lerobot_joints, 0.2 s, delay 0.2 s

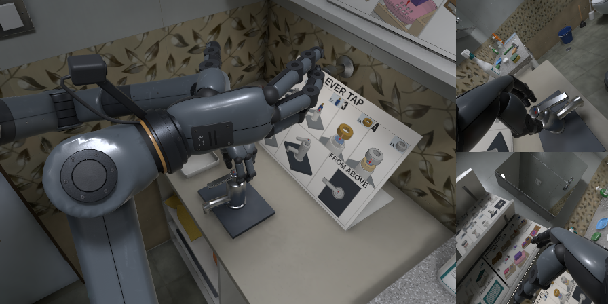R joints 49 13 -39 125 -17 -77 137, 536 76 579, 57 82 7, 82 -57 2, 96, tips 17 -13 122, 29 106 123, 6 107 125, -18 107 121. L joints 23 54 -15 97 86 -76 -48, 572 284 141, 4 0 -100, -34 94 -1, 38, tips 15 -17 123, 26 -72 125, 6 -72 125, -13 -41 59. Torso joints 698. Camera 409 -247 780, 18 67 -72, 96 -26 0
{"right_j1.pos": 49.4, "right_j2.pos": 13.4, "right_j3.pos": -39.1, "right_j4.pos": 124.8, "right_j5.pos": -16.9, "right_j6.pos": -76.5, "right_j7.pos": 137.1, "right_grip.pos": 100, "right_thumb_x.pos": 16.8, "right_thumb_y.pos": -12.6, "right_thumb_z.pos": 122.0, "right_index_x.pos": 29.1, "right_index_y.pos": 106.0, "right_index_z.pos": 123.5, "right_middle_x.pos": 5.6, "right_middle_y.pos": 106.9, "right_middle_z.pos": 124.6, "right_ring_x.pos": -18.0, "right_ring_y.pos": 106.8, "right_ring_z.pos": 121.1, "left_j1.pos": 23.4, "left_j2.pos": 54.1, "left_j3.pos": -15.1, "left_j4.pos": 97.4, "left_j5.pos": 85.7, "left_j6.pos": -76.3, "left_j7.pos": -48.4, "left_grip.pos": 40, "left_thumb_x.pos": 15.4, "left_thumb_y.pos": -17.3, "left_thumb_z.pos": 123.5, "left_index_x.pos": 25.8, "left_index_y.pos": -71.9, "left_index_z.pos": 124.7, "left_middle_x.pos": 5.6, "left_middle_y.pos": -71.8, "left_middle_z.pos": 124.7, "left_ring_x.pos": -13.4, "left_ring_y.pos": -41.2, "left_ring_z.pos": 59.0, "t1.pos": 698.0}

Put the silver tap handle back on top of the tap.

{"right_j1.pos": 49.5, "right_j2.pos": 13.4, "right_j3.pos": -39.1, "right_j4.pos": 124.9, "right_j5.pos": -16.9, "right_j6.pos": -76.7, "right_j7.pos": 137.1, "right_grip.pos": 100, "right_thumb_x.pos": 16.8, "right_thumb_y.pos": -12.6, "right_thumb_z.pos": 122.0, "right_index_x.pos": 29.1, "right_index_y.pos": 105.9, "right_index_z.pos": 123.5, "right_middle_x.pos": 5.6, "right_middle_y.pos": 106.9, "right_middle_z.pos": 124.6, "right_ring_x.pos": -18.0, "right_ring_y.pos": 106.8, "right_ring_z.pos": 121.1, "left_j1.pos": 12.6, "left_j2.pos": 60.0, "left_j3.pos": -3.0, "left_j4.pos": 116.0, "left_j5.pos": 85.9, "left_j6.pos": -74.2, "left_j7.pos": -43.2, "left_grip.pos": 62, "left_thumb_x.pos": 16.9, "left_thumb_y.pos": -8.8, "left_thumb_z.pos": 123.5, "left_index_x.pos": 26.8, "left_index_y.pos": -84.9, "left_index_z.pos": 124.7, "left_middle_x.pos": 5.6, "left_middle_y.pos": -84.8, "left_middle_z.pos": 124.7, "left_ring_x.pos": -13.2, "left_ring_y.pos": -40.6, "left_ring_z.pos": 66.3, "t1.pos": 697.7}
